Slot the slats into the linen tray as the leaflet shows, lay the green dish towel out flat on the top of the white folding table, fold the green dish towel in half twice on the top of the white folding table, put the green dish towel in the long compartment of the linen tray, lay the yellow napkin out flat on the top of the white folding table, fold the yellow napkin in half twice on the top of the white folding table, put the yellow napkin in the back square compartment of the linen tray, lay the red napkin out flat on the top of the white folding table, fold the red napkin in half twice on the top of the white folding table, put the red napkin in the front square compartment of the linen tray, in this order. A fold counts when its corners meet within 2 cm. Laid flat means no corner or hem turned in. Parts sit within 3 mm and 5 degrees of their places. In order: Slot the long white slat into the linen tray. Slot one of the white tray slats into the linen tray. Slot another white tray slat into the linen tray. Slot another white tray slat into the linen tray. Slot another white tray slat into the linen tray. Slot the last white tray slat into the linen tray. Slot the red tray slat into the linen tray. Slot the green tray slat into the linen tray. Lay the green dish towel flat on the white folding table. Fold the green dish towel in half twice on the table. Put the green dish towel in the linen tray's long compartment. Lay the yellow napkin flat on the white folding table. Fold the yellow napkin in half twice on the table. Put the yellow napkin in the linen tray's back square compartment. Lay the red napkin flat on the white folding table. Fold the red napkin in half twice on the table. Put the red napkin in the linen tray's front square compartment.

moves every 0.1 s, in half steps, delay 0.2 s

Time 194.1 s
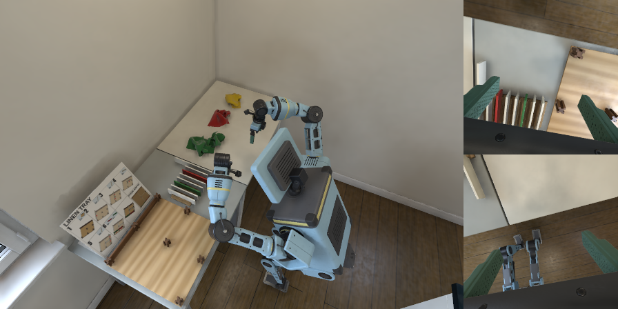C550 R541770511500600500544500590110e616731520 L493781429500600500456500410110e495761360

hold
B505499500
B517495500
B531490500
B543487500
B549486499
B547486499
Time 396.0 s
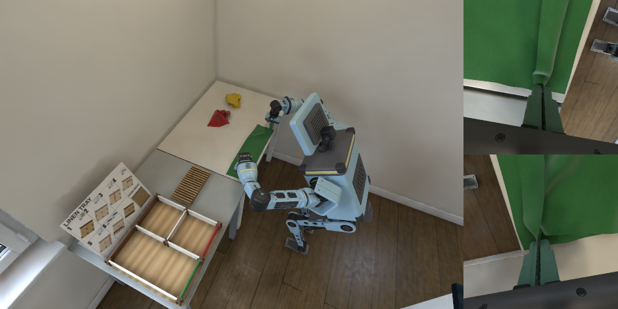C550 R584842606496600502409495540002e663793620 L527843484499600501591501459001e543781407

R510486501512500525500e550494506 L507484496513500530500
R510490501513500530500 L509488495514500531500e511490468
R511494498514500531500 L510490494514500531500
R512496497513500530500 L510490494513500530500
R508498498507500517500 L507496496507500517500
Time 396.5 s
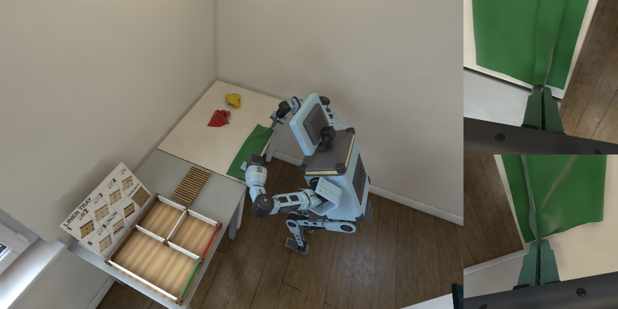C550 R587837606472595513413469539002e678793622 L529838483471595513586532461001e546779398

L502498499503500505500
R498502501500500500500
hold
hold
hold
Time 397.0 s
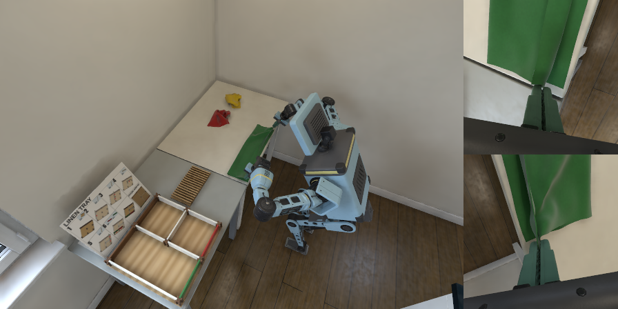C550 R589837606462591517417458537002e682793622 L530837482461591517582543463001e547779396

hold
L501508497496500489500
L500514496490500478500
L500516496488500475500
L501514497489500474500
L500514496489500474500
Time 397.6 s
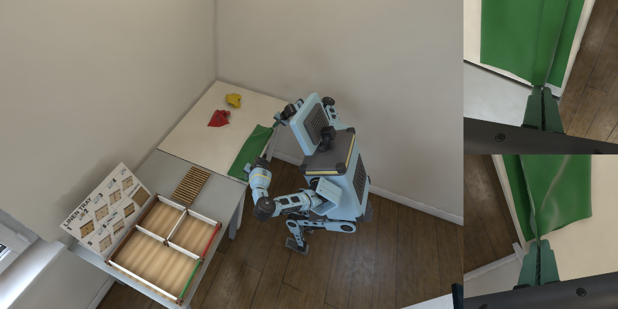C550 R589837606462591517417458537002e682793622 L530839481471595513586531461001e546780398

L500514496488500475500e493502523
L500514496488500475500
L500512496489500477519
L501510497494500485500
hold
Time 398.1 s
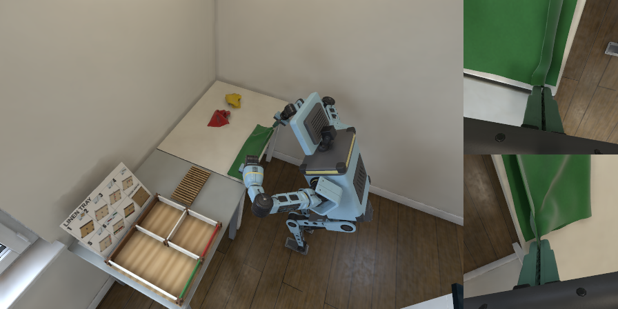C550 R589837606462591517417458537002e682793622 L530843480496600502591505459001e544781403

hold
L498498501500500500522
L498496501
L498496501
L500496500
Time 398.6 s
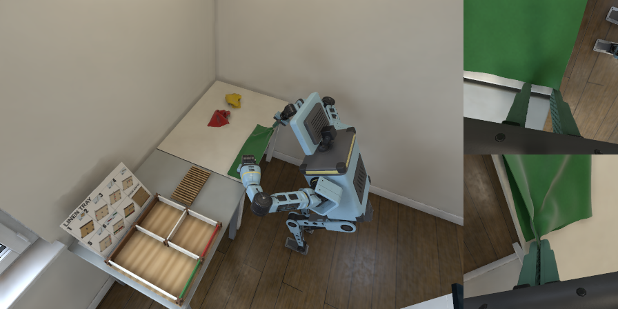C550 R589837606462591517417458537002e682793622 L530843480500600500591500459041e544781404

hold
hold
hold
L503502505
L506502510500500500497
L506504515500500500507
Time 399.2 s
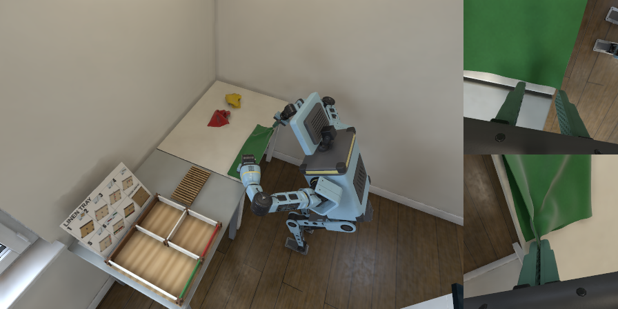C550 R589837606462591517417458537002e682793622 L530843480500600500591500459042e544781404

L507506512500500500493
hold
L504502500500500500491
L505502497
L507500496500500500492
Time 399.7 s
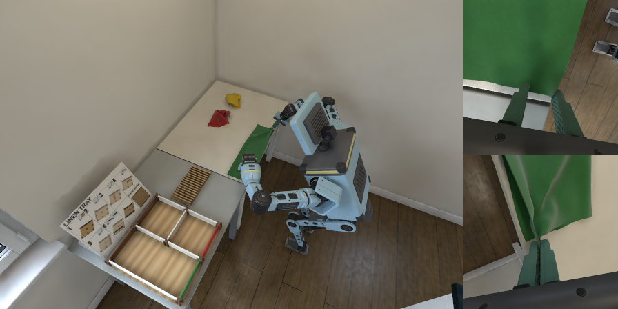C550 R589837606462591517417458537002e682793622 L532844483500600500591500459026e543782406

L507500496
L507500496500500500492
L507500496
Re500498500 L508500498500500500495e502492499
L506500499
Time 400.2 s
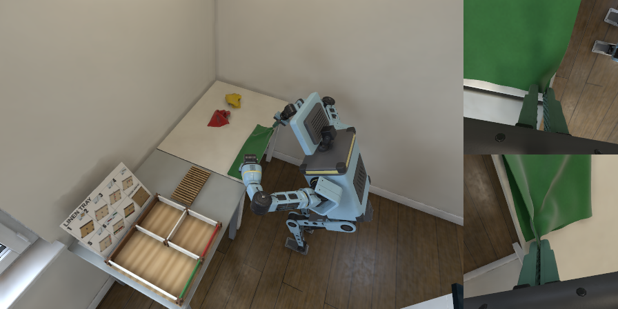C550 R589837606462591517417458537002e682793622 L534844482500600500591500459006e544782405

L506500499
hold
hold
hold
hold
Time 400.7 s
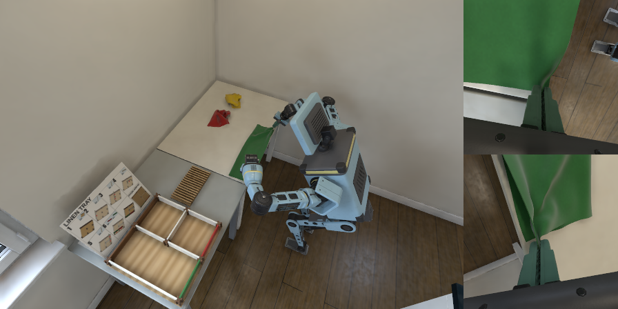C550 R589837606462591517417458537002e682792622 L535844481500600500591500459002e544781405

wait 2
R495484503499500498500 L497482502501500502500
R491468508497500495500 L492464502501500506500
R485456511496500493500 L487450505502500508500
R480450514497500490500 L483440507504500507500
R476450519497500490500 L480438509504500507500
R471454522497500490500 L474440511503500510500
